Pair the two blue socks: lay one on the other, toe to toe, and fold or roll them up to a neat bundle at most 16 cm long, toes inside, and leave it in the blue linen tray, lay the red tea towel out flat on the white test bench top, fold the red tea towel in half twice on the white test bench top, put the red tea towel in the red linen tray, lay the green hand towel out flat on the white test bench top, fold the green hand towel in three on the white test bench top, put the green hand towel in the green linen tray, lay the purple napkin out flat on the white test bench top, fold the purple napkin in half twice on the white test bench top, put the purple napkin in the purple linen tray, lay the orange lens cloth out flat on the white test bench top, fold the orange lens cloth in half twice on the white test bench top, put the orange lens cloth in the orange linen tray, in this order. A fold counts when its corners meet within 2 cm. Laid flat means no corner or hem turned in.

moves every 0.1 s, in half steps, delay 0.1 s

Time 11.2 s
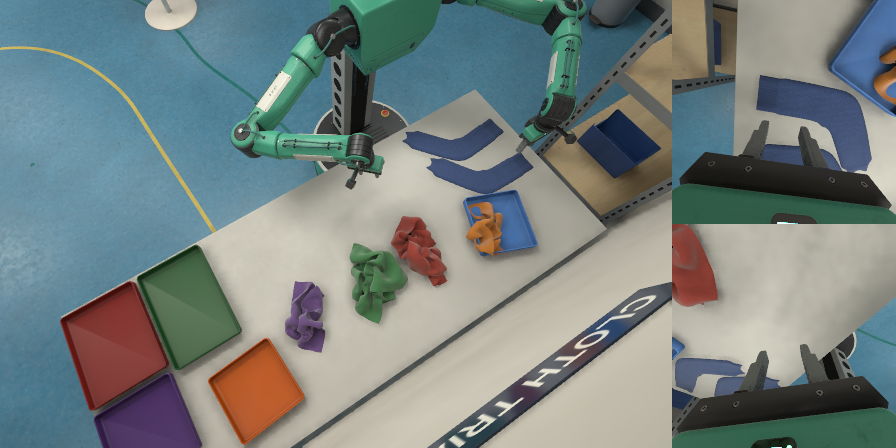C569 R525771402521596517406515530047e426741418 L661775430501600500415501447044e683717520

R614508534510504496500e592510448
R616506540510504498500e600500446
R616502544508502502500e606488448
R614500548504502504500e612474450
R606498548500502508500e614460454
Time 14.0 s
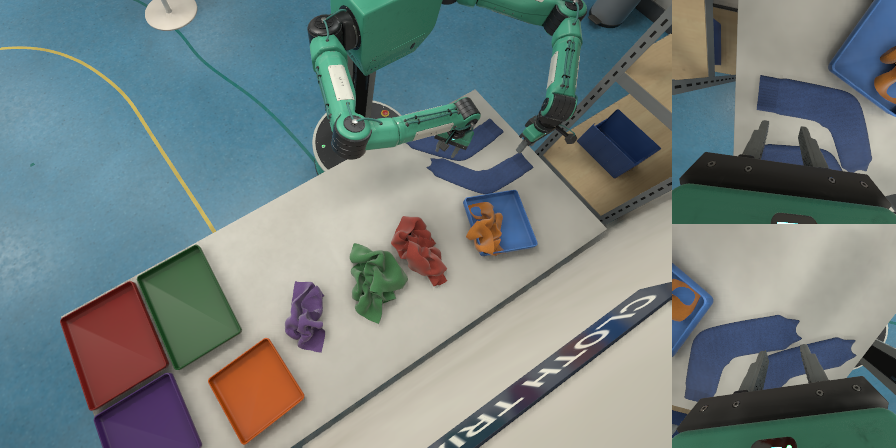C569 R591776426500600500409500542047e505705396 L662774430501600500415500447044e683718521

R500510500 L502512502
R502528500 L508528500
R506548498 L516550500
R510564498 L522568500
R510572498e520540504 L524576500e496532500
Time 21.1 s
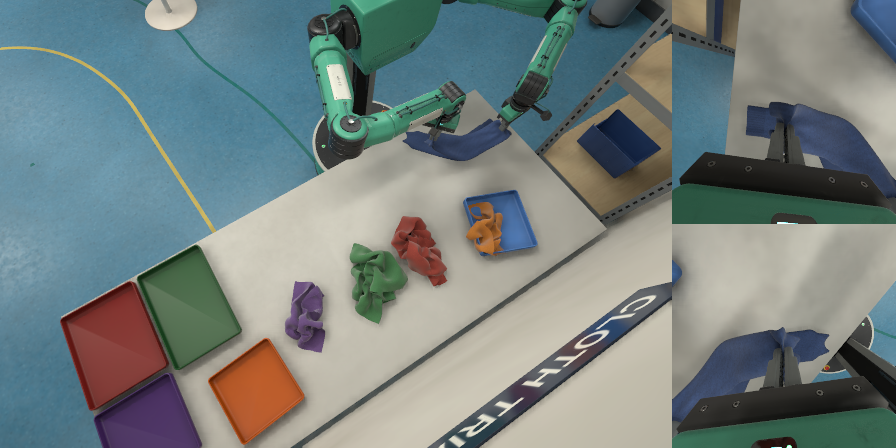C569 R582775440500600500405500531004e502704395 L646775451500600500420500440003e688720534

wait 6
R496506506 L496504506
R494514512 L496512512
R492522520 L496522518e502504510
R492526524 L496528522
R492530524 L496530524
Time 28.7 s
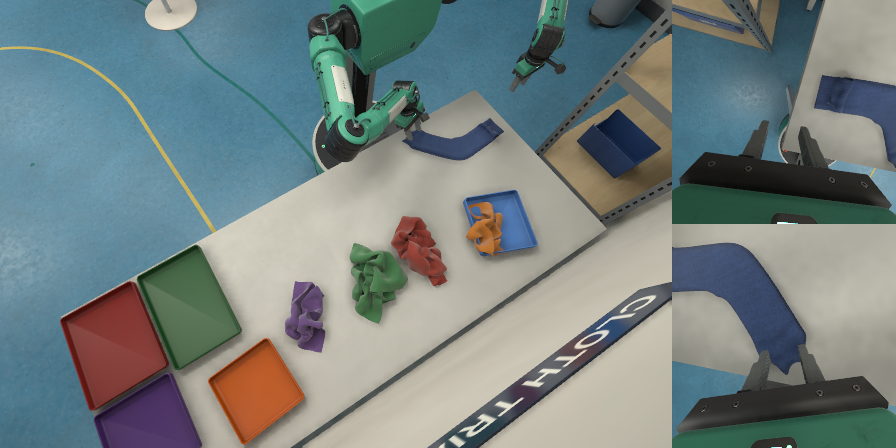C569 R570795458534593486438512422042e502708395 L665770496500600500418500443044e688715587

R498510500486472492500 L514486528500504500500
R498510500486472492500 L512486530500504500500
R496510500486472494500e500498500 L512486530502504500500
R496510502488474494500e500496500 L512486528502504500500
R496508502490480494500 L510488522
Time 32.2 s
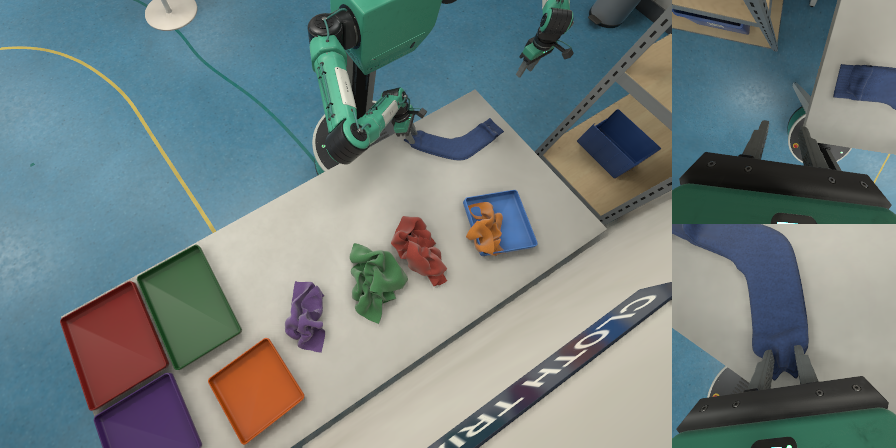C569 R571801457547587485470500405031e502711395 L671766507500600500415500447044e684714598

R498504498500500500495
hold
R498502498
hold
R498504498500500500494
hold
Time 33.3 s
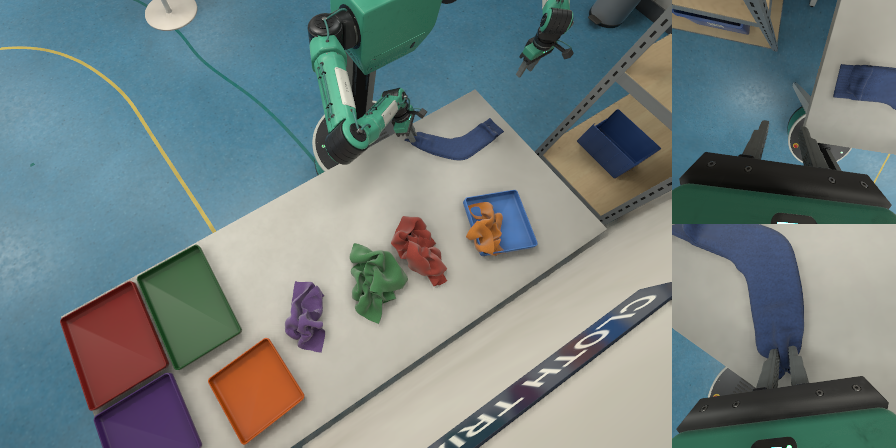C569 R571801457548587485470500405015e502712395 L671766507500600500415500447044e684714598

hold
R498504500500500500495
hold
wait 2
R498504500500500500496
hold
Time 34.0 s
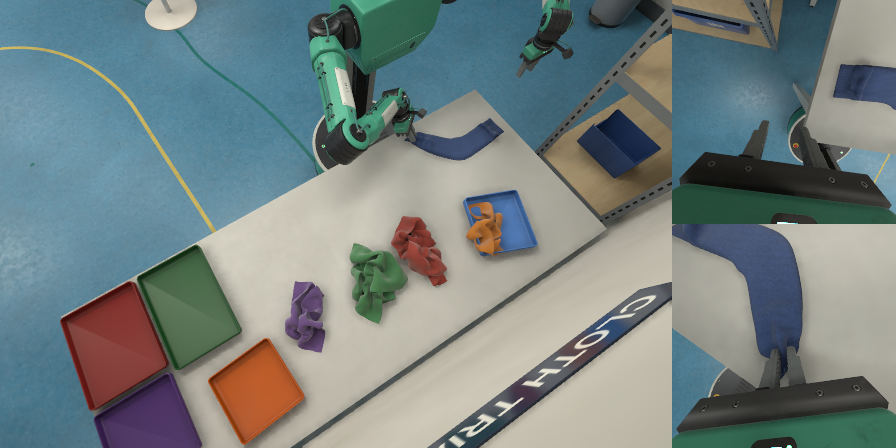C569 R571801457548587485470500405006e502712395 L671766507500600500415500447044e684714598

hold
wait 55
R502490496502500512500
R506478496506500522500
R510470496508500524500
R510470498508500524500
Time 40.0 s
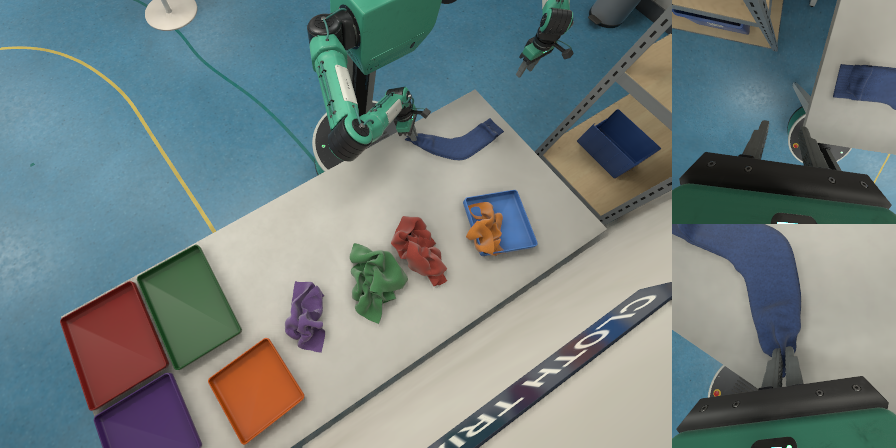C569 R572798457539591488470500405006e506702396 L671766506500600500415500447044e684714598

R512474496508500524500
R514476496508500524500e534438520
R516478494508500524500
R518480494508500524500
R520482494508500524500
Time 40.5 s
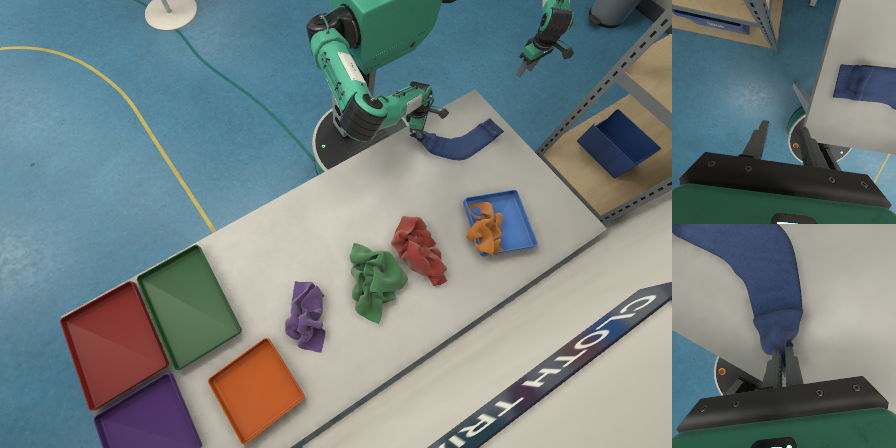C569 R576792456520598494470500405006e513689401 L671766507500600500415500447044e684713598

R522484492506500524500
R524486492506500524500
R524488494508500524500
R524490494508500522500
R522494492508500520500
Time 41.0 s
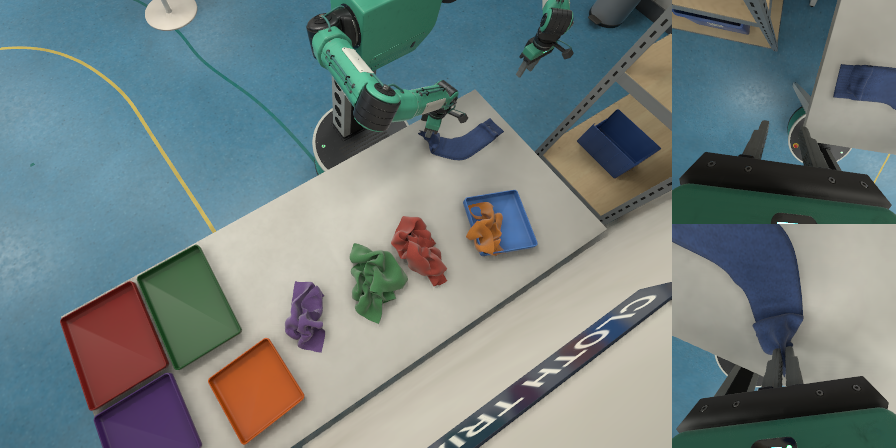C569 R583789454497600500470500405006e521685404 L671766507500600500415500447044e684713598

R514496494504500514500
hold
hold
hold
hold
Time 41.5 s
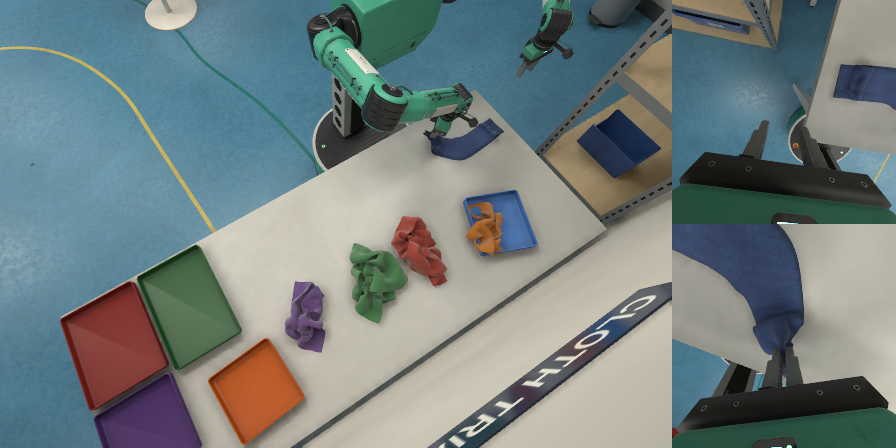C569 R586788453487599504470500405006e525688406 L671766507500600500415500447044e684713598

hold
hold
R508498498504500510500
R520498494506500520500
R526498492508500524500
R526500492508500522500
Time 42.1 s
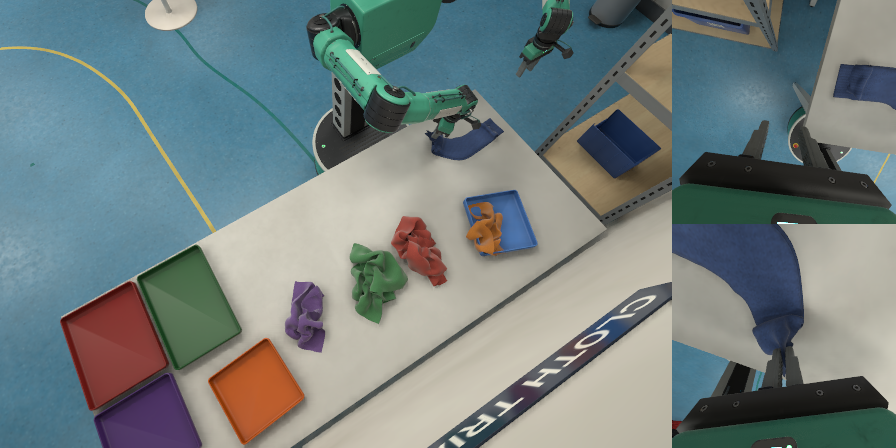C569 R589788451478597507470500405006e531691407 L671766507500600500415500447044e684713598

R522504492506500522500e546524520
R520506494506500524500e548528524
R520508496508500524500e548534524
R520510494508500524500
R518512494506500522500
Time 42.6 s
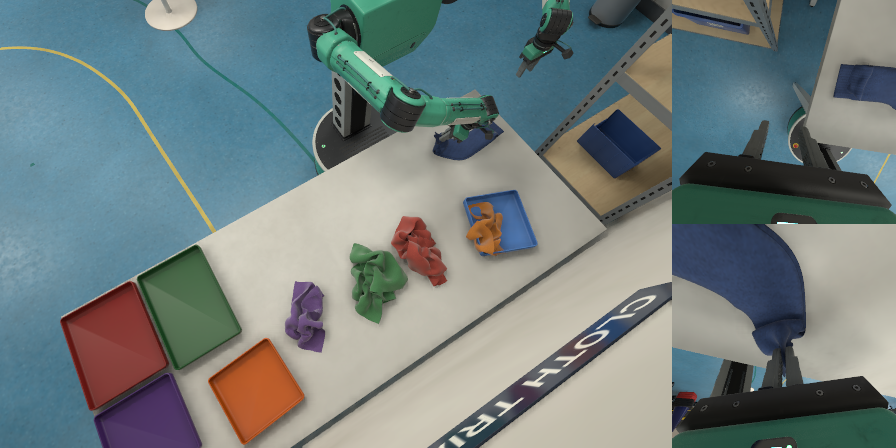C569 R596789450457589514470500405006e543699413 L671766507500600500415500447044e684714598

R514516496506500522500
R512518496508500524500
R510522496508500524500
R510526496506500524500
R506528498506500522500
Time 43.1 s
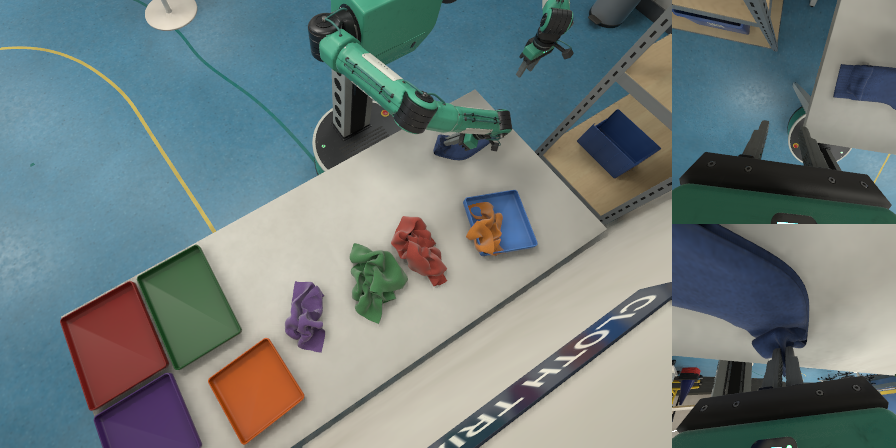C569 R600795448438576520470500405006e553712420 L671766507500600500415500447044e684714598

R502518500
R498506500
hold
hold
R498500500500500500509
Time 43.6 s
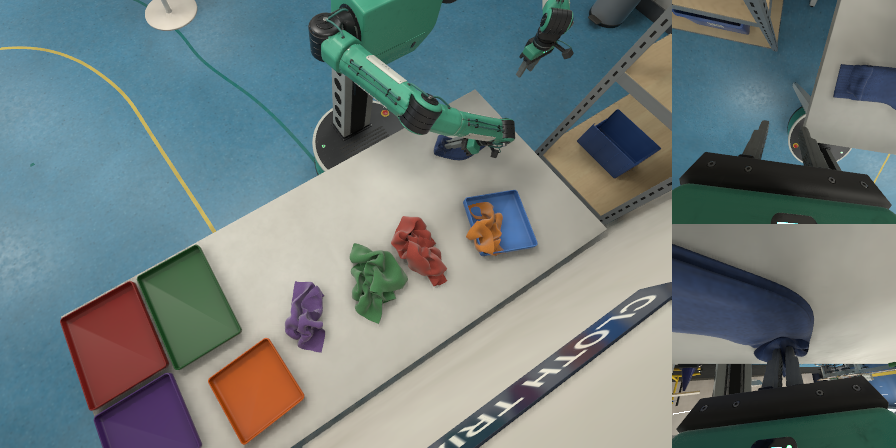C569 R601798448433571522470500405006e556716423 L671766507500600500415500447044e684714598

hold
R496498500
hold
R496498500500500500512
R498498502
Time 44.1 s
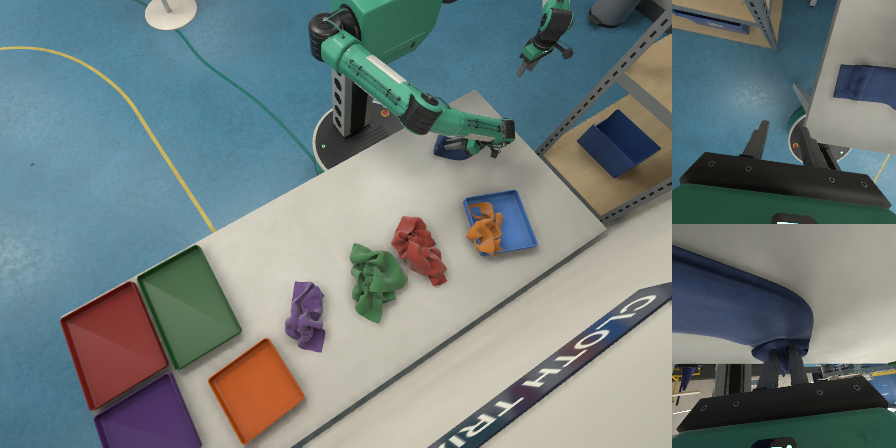C569 R601798448432570522470500405015e556716423 L671766507500600500415500447044e684714598

R498496502500500500511
hold
R498496500498500498512
R498496500
R498496500500500500500
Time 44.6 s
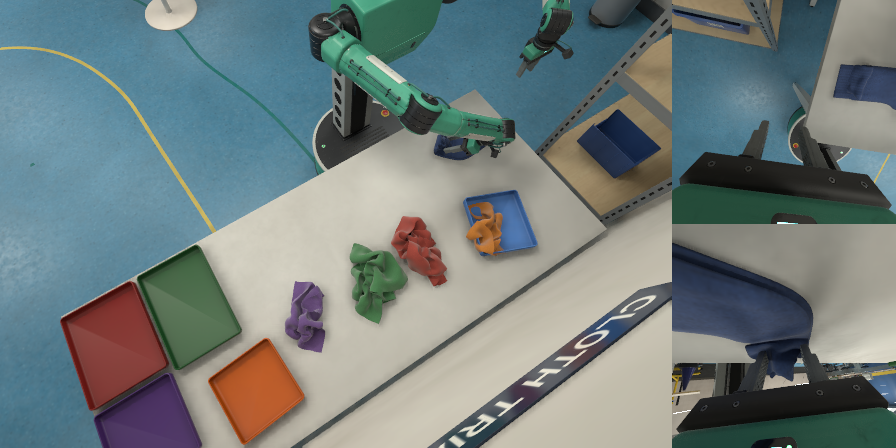C569 R601797448433571521470500405050e556715423 L671766507500600500415500447044e684714598

hold
hold
hold
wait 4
R502484500498500494503
R508466498496500486510e492464492
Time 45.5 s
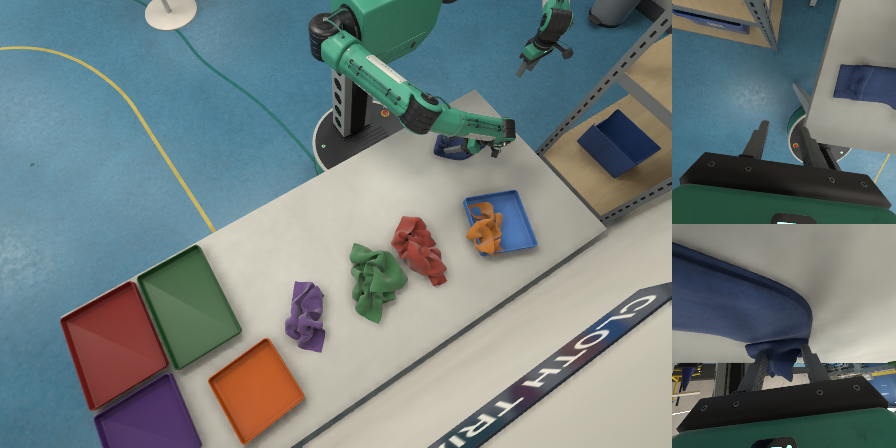C569 R601796448433571521470500405053e555714422 L671766507500600500415500447044e684714598

R514450494494500478500e482442486
R514442494492500472500
R508452496490500470500
R498468500490500470504
R492478502490500470500
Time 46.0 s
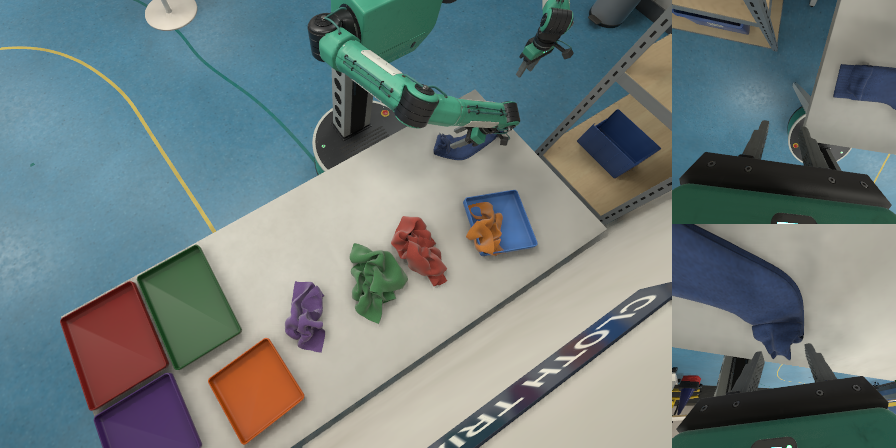C569 R604785447450585515470500405064e550701418 L671766507500600500415500447044e684714598

R490482502492500470503
R490482502492500470500
R488482502490500470500e460458484
R488482504490500470500
R490482504492500472503
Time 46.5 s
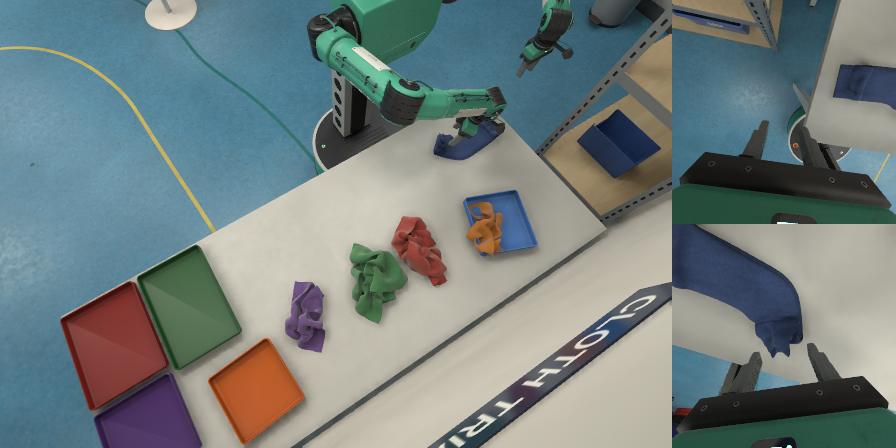C569 R602780447479597506470499405067e535687411 L671766507500600500415500447044e684714598

R492486502494500478500
R492490500496500484500
R496494500498500490500
hold
hold
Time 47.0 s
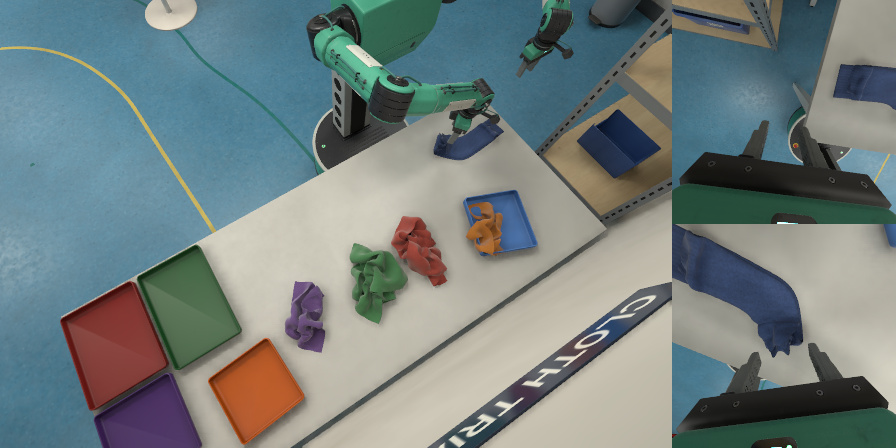C569 R601778447492600503470500405070e530684409 L671766507500600500415500447044e684714598

R494504502498500494503
R488510504494500486494
R484514506492500478500
R482518506490500472495e474484494
R480522506490500468500e474486494
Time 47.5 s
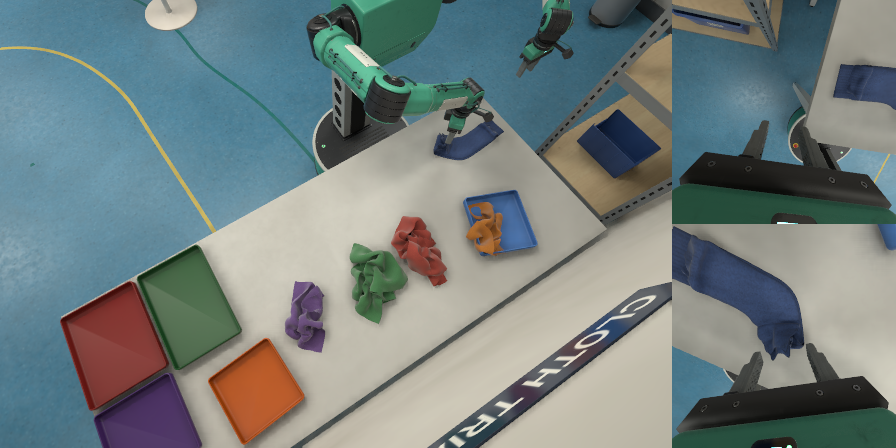C569 R598781448506600497470499405060e525681408 L671766507500600500415500447044e684714598

R480522506490500468495e476492492
R480522506490500468500
R478522508490500468496
R478522508492500468500
R480522506492500468497
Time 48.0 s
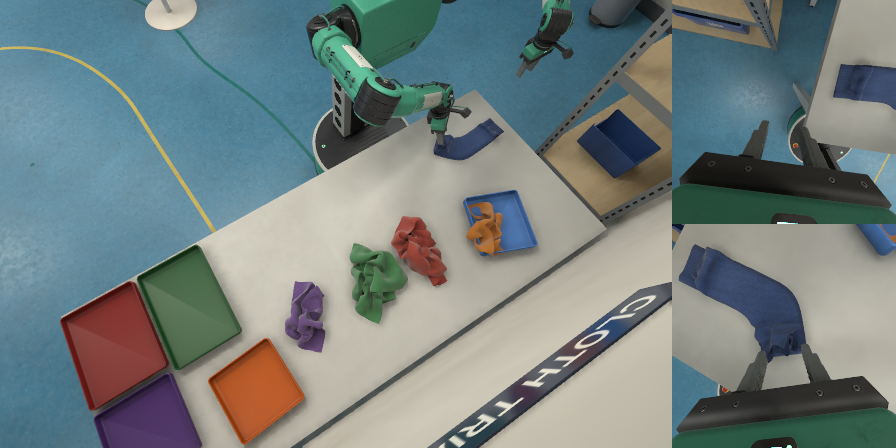C569 R593788450535593489470500405051e518684404 L671766507500600500415500447044e684714598

R486528504490500470500
R498534500490500472500e484576478
R510536498494500480500e496568486
R518532496496500488500e504552492
R514518496e504528496
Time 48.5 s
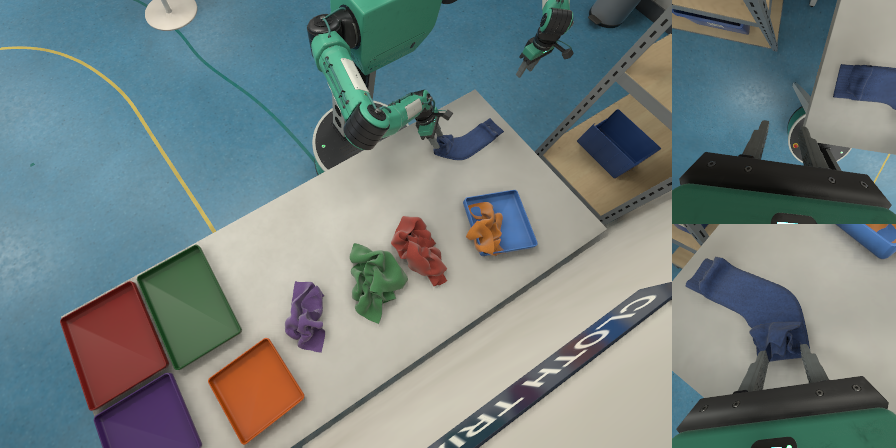C569 R594796450553583483470500405048e515701399 L671766506500600500415500447044e684714598

Re502512500
R498498500500500498500
hold
hold
hold
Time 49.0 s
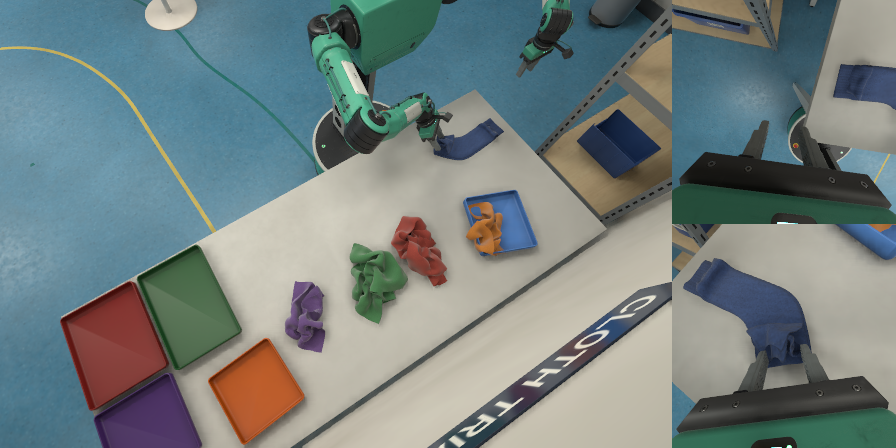C569 R595798450554582483470500405048e515703399 L671766507500600500415500447044e684714598

R500500500
R500502500
R500502500
R500502500
R502504500
R502504500
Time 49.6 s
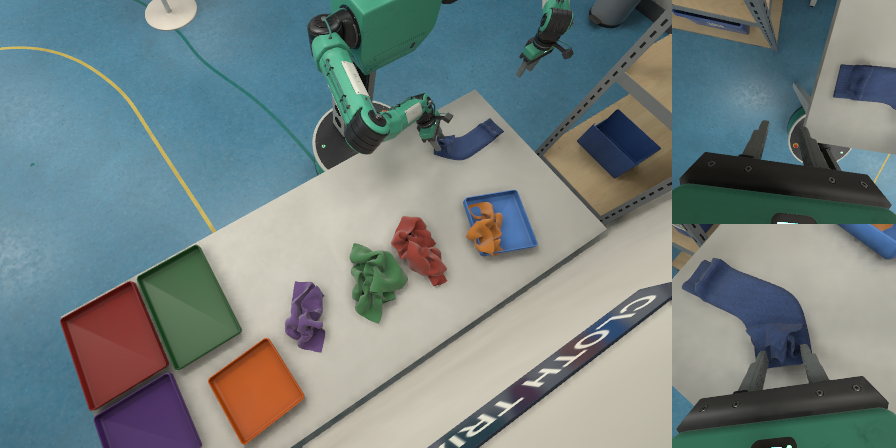C569 R596799449554582483470500405048e515704399 L671766507500600500415500447044e684714598

R500504500
R500502500
R500502500
R500504500
R500504500
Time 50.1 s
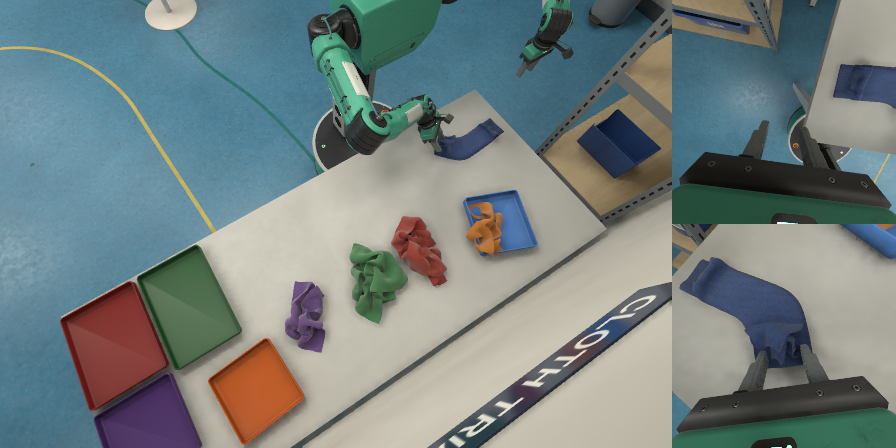C569 R596799449554582483470500405048e516704399 L671766507500600500415500447044e684714598

R500502500
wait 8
R500502500498500500490
hold
R500502500500500500500
hold
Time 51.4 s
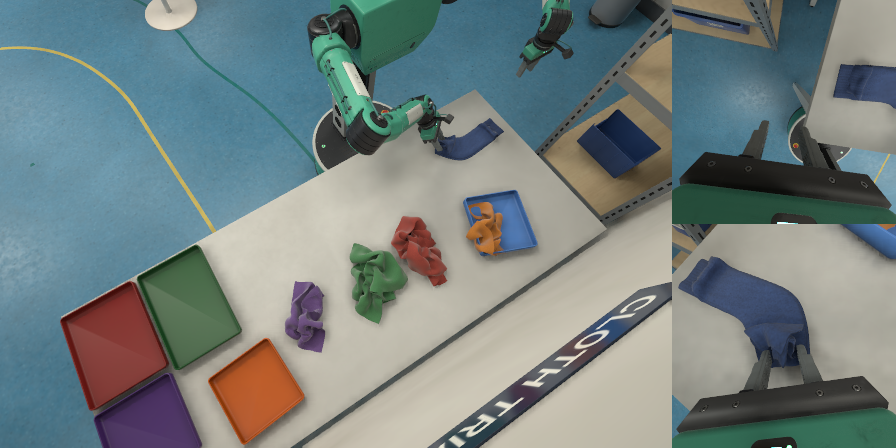C569 R597800449554582482470500405038e516705399 L671766507500600500415500447044e684714598

R498502500500500500490
R500504500
hold
hold
R498504500500500500490
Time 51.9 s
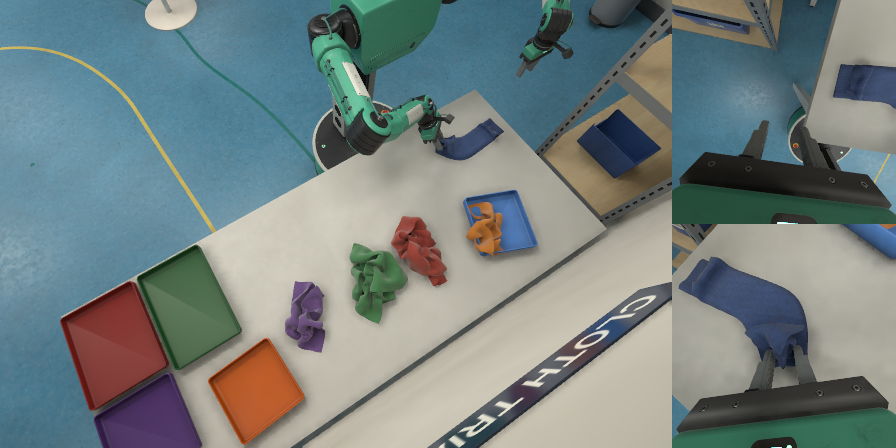C569 R597800449554582483470500405028e516705399 L671766507500600500415500447044e684714598

hold
hold
hold
R500504500500500500491
hold
R500504500500500500494
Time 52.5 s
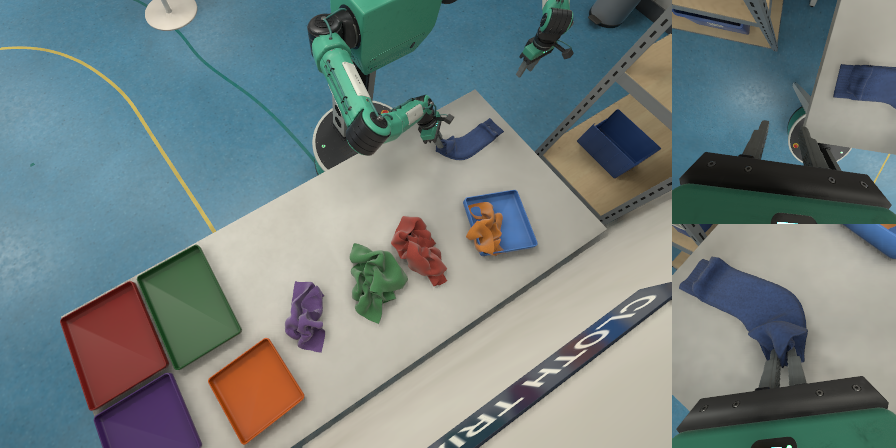C569 R597800449555582483470500405011e516706399 L671766507500600500415500447044e684714598

R498504500500500500494
hold
R500504500
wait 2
R500502500500500502500
R502490500498494510500
